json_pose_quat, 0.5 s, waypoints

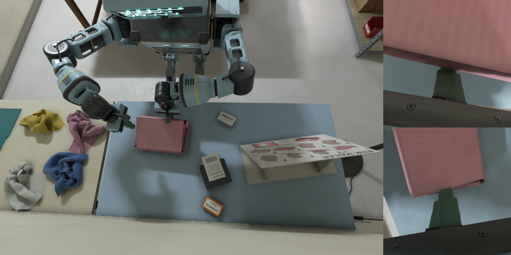R 571 -147 164, 1 31 -95, 100 -1 0, 0. L 484 9 86, 9 0 -100, -2 -100 0, 0. Base. Camera 845 197 980, -33 -9 -94, -9 99 -6
{"right": {"position": [0.571, -0.147, 0.164], "rotation": [0.109, -0.703, -0.694, -0.112], "gripper": 0.000}, "left": {"position": [0.484, 0.009, 0.086], "rotation": [0.000, 0.999, -0.008, 0.044], "gripper": 0.000}, "base": [0.000, 0.000, 0.000]}

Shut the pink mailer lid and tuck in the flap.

{"right": {"position": [0.569, -0.118, 0.140], "rotation": [0.109, -0.703, -0.694, -0.111]}, "left": {"position": [0.487, 0.009, 0.078], "rotation": [0.000, 0.999, -0.007, 0.043]}}
